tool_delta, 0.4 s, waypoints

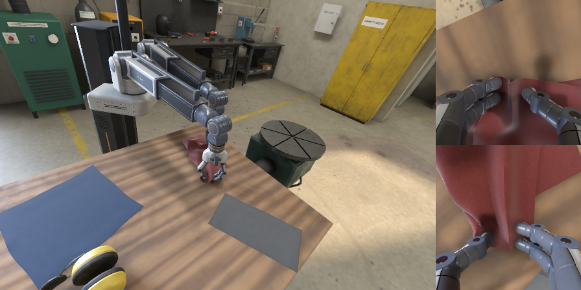R 58 591 573, 1 100 -1, 99 -1 11, 25, tips 0 -25 145, 12 17 146, -12 17 147. L 48 591 798, -1 100 2, 31 3 -95, 26, tips 0 26 145, 12 -17 147, -12 -18 147. Camera 609, 8 60 80, 99 -14 0

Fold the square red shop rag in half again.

R500502506501500500488t500505501i500492500m500492500 L500500503501500500490t500499500i500508500m500507500
